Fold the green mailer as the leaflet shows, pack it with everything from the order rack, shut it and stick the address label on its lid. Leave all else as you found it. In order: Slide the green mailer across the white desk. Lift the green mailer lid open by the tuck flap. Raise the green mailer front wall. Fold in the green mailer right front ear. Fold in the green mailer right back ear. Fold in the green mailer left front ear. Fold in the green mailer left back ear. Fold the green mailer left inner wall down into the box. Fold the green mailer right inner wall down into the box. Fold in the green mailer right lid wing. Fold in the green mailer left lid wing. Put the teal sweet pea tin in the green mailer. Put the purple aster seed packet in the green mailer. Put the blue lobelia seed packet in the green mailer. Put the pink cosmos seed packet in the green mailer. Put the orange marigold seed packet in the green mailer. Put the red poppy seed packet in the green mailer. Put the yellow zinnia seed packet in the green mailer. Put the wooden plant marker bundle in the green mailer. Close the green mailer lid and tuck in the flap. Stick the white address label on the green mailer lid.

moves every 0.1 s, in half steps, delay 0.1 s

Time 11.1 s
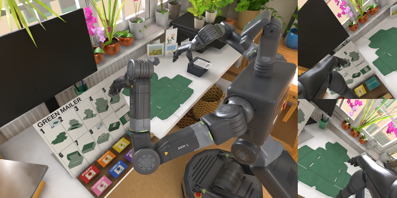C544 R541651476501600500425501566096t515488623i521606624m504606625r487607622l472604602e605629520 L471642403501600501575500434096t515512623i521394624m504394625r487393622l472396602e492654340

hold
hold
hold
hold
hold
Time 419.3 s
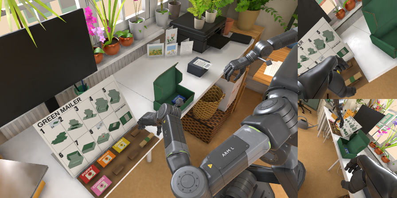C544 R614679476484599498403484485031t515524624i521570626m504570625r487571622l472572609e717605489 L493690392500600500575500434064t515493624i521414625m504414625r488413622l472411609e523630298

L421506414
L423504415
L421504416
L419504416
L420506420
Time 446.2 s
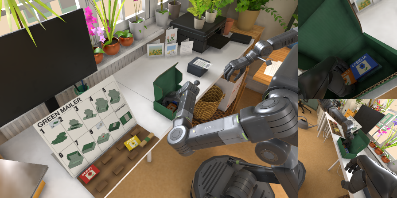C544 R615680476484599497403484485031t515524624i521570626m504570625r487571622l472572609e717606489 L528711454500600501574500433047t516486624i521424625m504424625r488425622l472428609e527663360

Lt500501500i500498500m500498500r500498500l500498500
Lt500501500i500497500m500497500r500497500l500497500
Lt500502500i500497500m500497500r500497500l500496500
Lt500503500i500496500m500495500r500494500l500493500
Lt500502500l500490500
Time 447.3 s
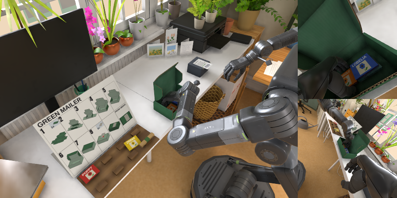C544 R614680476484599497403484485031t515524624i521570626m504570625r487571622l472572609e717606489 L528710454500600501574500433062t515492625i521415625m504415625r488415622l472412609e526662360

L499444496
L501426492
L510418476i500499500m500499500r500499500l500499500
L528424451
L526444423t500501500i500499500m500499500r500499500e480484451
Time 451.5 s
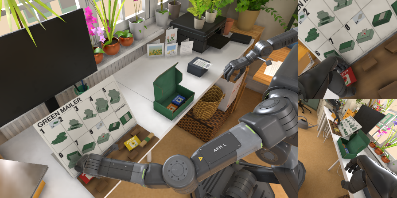C544 R614679476484599498403484485031t515524624i521570626m504570625r487571622l472572609e717605489 L429709354501600500576500434064t515493625i521414625m504414625r488413622l472411609e518640315

L503494504
Lt500496500i500505500m500505500r500505500l500505500
Lt499496500i500505500m500505500r500505500l500505500
Lt499496500i500505500m500505500r500505500l500505500
Lt500496500i500505500m500505500r500505500l500505500
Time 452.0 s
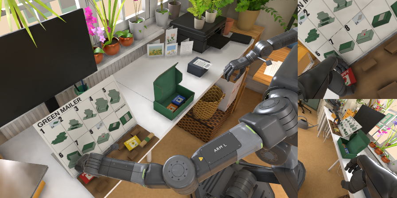C544 R614679476484599498403484485031t515524624i521570626m504570625r487571622l472572609e717605489 L430708354501600500576500434051t515487625i521422625m504421625r488420622l472420609e518639315

Lt500501500i500505500m500505500r500505500l500505500
Lt500498500i500501500m500501500r500506500l500505500
Lt500491499i500502499r500504500l500503500
Lt501484498i499504499m500501499r500501500
Lt500483498i499506499m500503499
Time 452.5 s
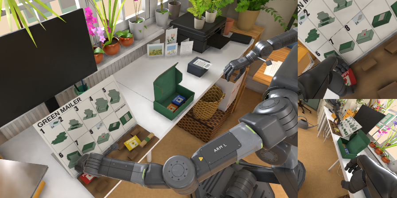C544 R614679476484599498403484485031t515524624i521570626m504570625r487571622l472572609e717605489 L430708354501600500576500434048t516486624i521424625m504424625r487425622l472426609e518639315

Lt500484498i500508499m500505499r500502499
Li500509499l500502500
hold
L500488500t499485498r500502500
L500468500
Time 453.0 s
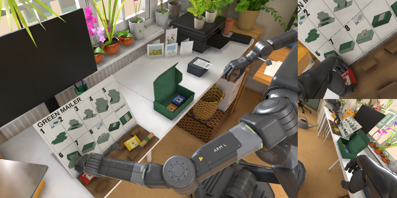C544 R614679476484599498403484485031t515524624i521570626m504570625r487571622l472572609e717605489 L430708354501600500576500434047t516486624i521424625m504424625r487424622l472428609e518639315

L506444501500498502500
L521428505
L545426515
L569436527
L590454542
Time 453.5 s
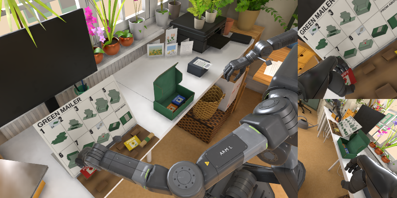C544 R614679476484599498403484485031t515524624i521570626m504570625r487571622l472572609e717605489 L436693356499600500576501435047t515486624i521424625m504424625r487424622l472428609e521630303

L602472552
L601484560500502498500
L598492565
L597494569
L594494568e501490494
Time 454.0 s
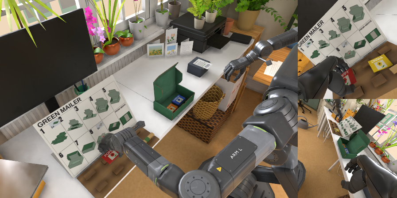C544 R614679476484599498403484485031t515524624i521570626m504570625r487571622l472572609e717605489 L458689368499600500576500435047t515486624i521425625m504424625r487424622l472428609e525624294

L597494569
L595492569
L593494570
L591496572
L592500576500502500500
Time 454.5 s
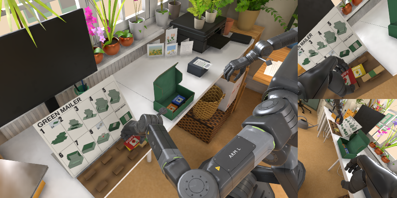C544 R614679476484599498403484485031t515524624i521570626m504570625r487571622l472572609e717606489 L480688384500600500576500435046t515486624i521425625m504424625r487424622l472428609e524624295

L588500577
L582500578500502498500
L582498580t498485498r501503499
L582496582
L582496582500502500500
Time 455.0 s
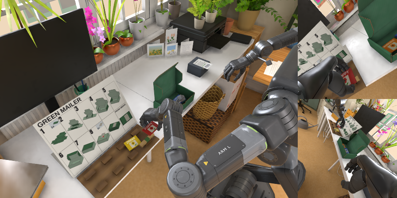C544 R614679476484599498403484485031t515524624i521570626m504570625r487571622l472572609e717606489 L503688405500600500575500434046t514486624i521425625m504424625r488424622l472428609e519638309

L580496582e484548590
L578498582
L579500584t500485498r500502500
L575504587
L572504590
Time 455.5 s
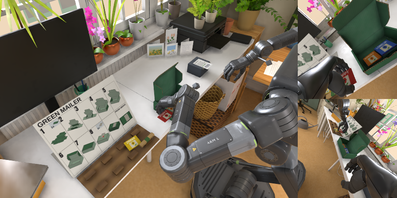C544 R615680476484599498403484485031t515524624i521570626m504570625r487571622l472572609e717606489 L521688424500600500575500433046t514486624i521425625m504424625r488424622l472428609e517650333

L568506592e511534618
L552510593
L526516595
L498530587t501485498
L480552572
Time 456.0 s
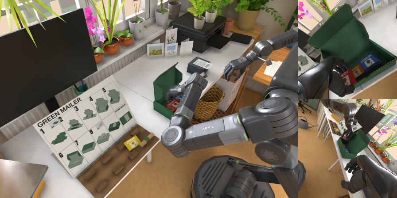C544 R615680476484599497403484485031t515524624i521570626m504570625r487571622l472572609e717606489 L531692447500600499575499433046t514486624i521425625m504424625r488424622l472428609e521656358

L476568549
L482570525
L491562510e512518498
L496552499
L497538496
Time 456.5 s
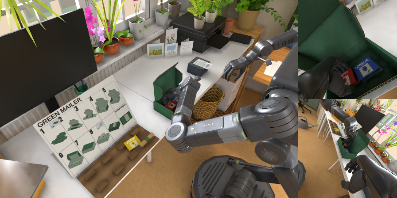C544 R614680476484599497403484485031t515524624i521570626m504570625r487571622l472572609e717606489 L528705454500600499574499433046t514486624i521425625m504424625r488424622l472428609e524660362

L497520496
hold
hold
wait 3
Lt502484498
hold
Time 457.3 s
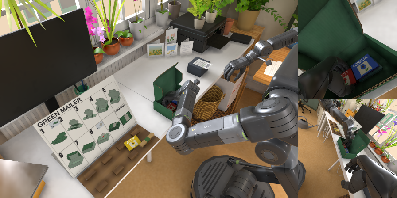C544 R615680476484599497403484485031t515524624i521570626m504570625r487571622l472572609e717606489 L528709454500600500575500433046t514486624i521425625m504424625r488424622l472428609e525661361

hold
Lt500491499i500504499m500502499r500501500
Lt499499500i500501500m500501500r500499500
Lt499501500i500499500m500499500l500499500
Lt499502500i500499500m500498500r500498500l500498500
